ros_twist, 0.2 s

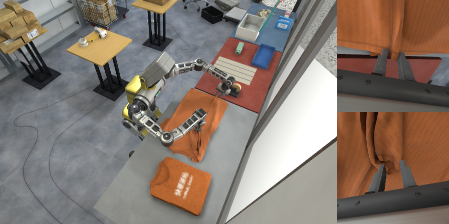R 439 -50 67, -13 0 -99, -76 -64 10, 29. L 495 373 50, -31 0 -95, -95 8 30, 22. Base. Camera 622 -901 1391, -26 55 -80, 90 43 1

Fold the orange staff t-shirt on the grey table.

right_twist: {linear: {x: -0.005, y: 0.001, z: 0.060}, angular: {x: 0.00, y: 0.00, z: 0.00}}
right_gripper: {position: 0.029}
left_twist: {linear: {x: -0.030, y: 0.000, z: 0.051}, angular: {x: 0.01, y: -0.01, z: -0.01}}
left_gripper: {position: 0.025}
cmd_vel: {linear: {x: 0.000, y: 0.000}, angular: {z: 0.00}}
